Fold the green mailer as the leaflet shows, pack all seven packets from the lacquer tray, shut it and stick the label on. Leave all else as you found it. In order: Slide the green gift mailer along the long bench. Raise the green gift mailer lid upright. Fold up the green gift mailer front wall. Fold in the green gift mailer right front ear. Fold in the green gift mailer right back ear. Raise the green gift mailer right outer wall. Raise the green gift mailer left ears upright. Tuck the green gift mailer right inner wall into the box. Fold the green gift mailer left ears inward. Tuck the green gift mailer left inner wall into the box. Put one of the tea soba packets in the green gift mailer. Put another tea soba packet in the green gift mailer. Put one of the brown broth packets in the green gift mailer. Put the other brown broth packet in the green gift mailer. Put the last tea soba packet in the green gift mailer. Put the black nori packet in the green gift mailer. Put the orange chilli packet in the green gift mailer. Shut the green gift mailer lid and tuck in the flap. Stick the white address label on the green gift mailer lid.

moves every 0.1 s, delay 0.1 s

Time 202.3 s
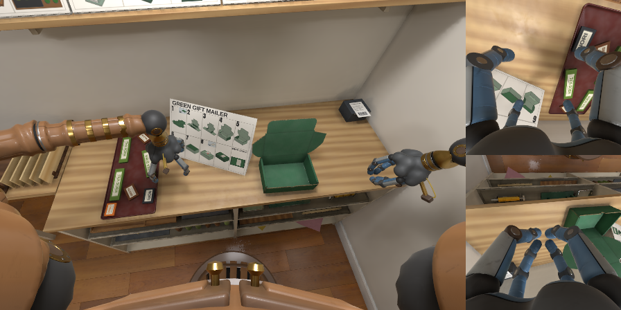C557 R642683343472593522426464557018t500481679i518500678m500519678r481500679e657614223 L421696369489599505453499412151t500589679i583500679m500419679r417500679e349592308 E501557

L435515532504495505500t500491500i489500500m500512500r511500500e492496490
L436515532503496505500t500491500i488500500m500512500r511500500e495499493
L440515531503497505500t500491500i488500500m500512500r512500500e498501496
L448515527503497504500t500491500i488500500m500512500r512500500e501503500
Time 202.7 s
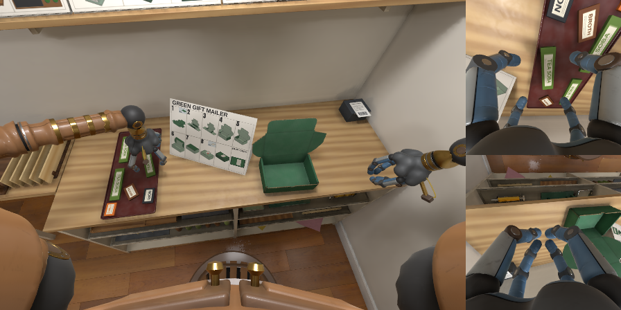C557 R642683343472593522426464557018t500481679i518500678m500519678r481500679e657614223 L397702381483598507458499409129t500579679i571500679m500431679r428500679e346591305 E501557

L456515523t500491500i488500500m500512500r512500500e502505501
L466515518502499501500t500490500i489500500m500505500r511500500e503507502
L476515512t500488500i495500500m500505500r505500500
L488510505501500501500t500488500i496500500r504500500
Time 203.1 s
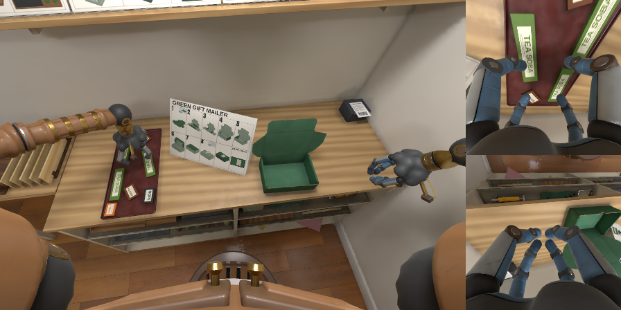C557 R642683343472593522426464557018t500481679i518500678m500519678r481500679e657614223 L378710392480598509460500408103t500565679i557500679m500443679r443500679e347593304 E501557

L497503501t500498499i495500499m500505499r505500499
Lt500491498i482500496m500517496r518500496
Lt500496500i500499500m499500500r501500500
Lt500491499i493500498m500508498r508500498
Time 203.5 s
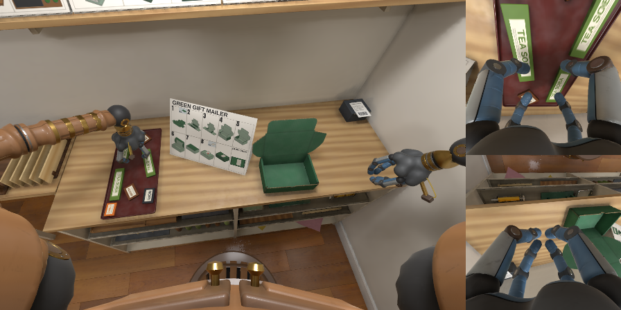C557 R642683343472593522426464557018t500481679i518500678m500519678r481500679e657614223 L377711392479597509460500408082t500555678i546500677m500454677r454500677e347594305 E501557

Lt500500501i509500502m500492502r492500502
hold
L501499500
hold
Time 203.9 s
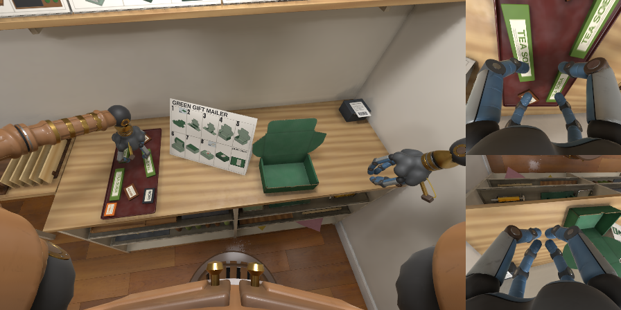C557 R642683343472593522426464557018t500481679i518500678m500519678r481500679e657614223 L377711392479597509460500408088t500554679i553500679m500447679r447500679e347594305 E501557

Li501500500
Lm500499500
hold
L499509499
L499526497500499500500
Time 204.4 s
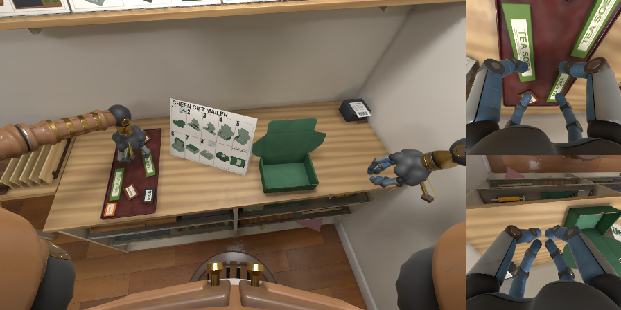C557 R642683343472593522426464557018t500481679i518500678m500519678r481500679e657614223 L377712393479597509460500408090t500555679i555500679m500445679r446500679e348595305 E501557

L500530496
L500520498
L498509499
L496506498
